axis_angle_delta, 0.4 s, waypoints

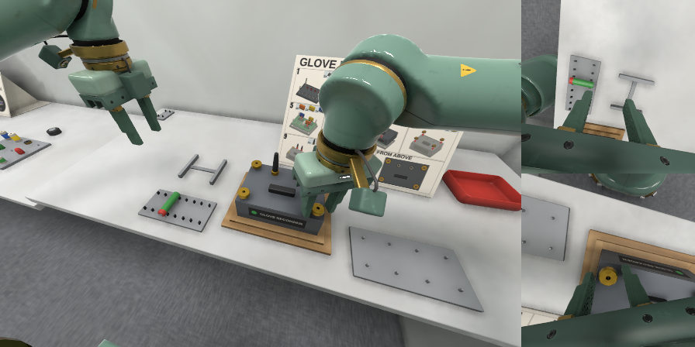R 444 -32 913, 0 0 -100, -46 89 0, 38. L 479 342 992, 0 0 -100, 100 0 0, 45. Base. Camera 235 22 1187, 68 19 -70, 27 -96 0

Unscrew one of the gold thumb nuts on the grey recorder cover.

right position: 0.0 0.0 0.0; rotation: 0.00 0.00 -1.00 26.3
left position: 0.0 0.0 0.0
base: 0.0 0.0 0.0
